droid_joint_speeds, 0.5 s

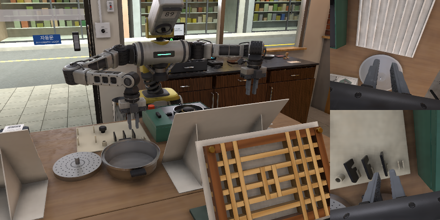R joints 74 58 -80 113 -99 90 -125, 405 -241 71, 0 0 -100, 1 100 0, 20. L joints 88 65 -77 101 92 -102 36, 432 333 174, -1 0 -100, 1 100 0, 24. Torso joints 376. Base. Camera 1477 -443 564, -89 29 -36, 31 95 -1

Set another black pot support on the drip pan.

[-0.04, 0.00, -0.02, -0.01, -0.04, -0.05, -0.01, 0.82, 0.00, 0.00, 0.00, 0.00, 0.00, 0.00, 0.00, 0.78, 0.000, 0.000, 0.000, 0.000]
